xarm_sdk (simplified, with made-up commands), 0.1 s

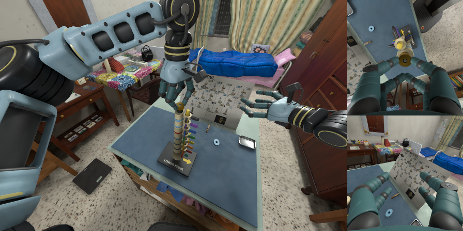R 534 -254 320, 84 46 -27, 51 -84 17, 59, tips 19 -38 131, 19 38 131, -19 38 131, -19 -38 131. L 440 33 361, 1 0 -100, -72 69 0, 18, tips 18 17 129, 19 -18 130, -19 -4 126, -19 5 126. Base. Camera 136 8 583, 73 8 -68, 11 -99 0
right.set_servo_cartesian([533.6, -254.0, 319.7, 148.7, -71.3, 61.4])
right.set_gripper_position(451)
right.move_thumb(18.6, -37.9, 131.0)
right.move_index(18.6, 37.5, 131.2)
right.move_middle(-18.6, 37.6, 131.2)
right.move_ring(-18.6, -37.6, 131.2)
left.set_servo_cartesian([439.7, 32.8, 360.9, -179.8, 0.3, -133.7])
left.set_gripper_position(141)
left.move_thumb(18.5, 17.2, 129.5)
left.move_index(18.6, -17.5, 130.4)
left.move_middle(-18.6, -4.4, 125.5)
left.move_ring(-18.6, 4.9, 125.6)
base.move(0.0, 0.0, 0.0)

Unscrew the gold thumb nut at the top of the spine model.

right.set_servo_cartesian([533.6, -254.2, 319.6, 148.7, -71.3, 61.4])
right.set_gripper_position(450)
right.move_thumb(18.6, -38.1, 131.0)
right.move_index(18.6, 37.8, 131.2)
right.move_middle(-18.6, 37.8, 131.2)
right.move_ring(-18.6, -37.8, 131.2)
left.set_servo_cartesian([436.6, 34.1, 363.5, -180.3, 0.0, -121.2])
left.set_gripper_position(29)
left.move_thumb(18.5, -15.9, 110.4)
left.move_index(18.6, 29.5, 93.4)
left.move_middle(-18.6, 27.6, 99.2)
left.move_ring(-18.6, -27.2, 99.4)
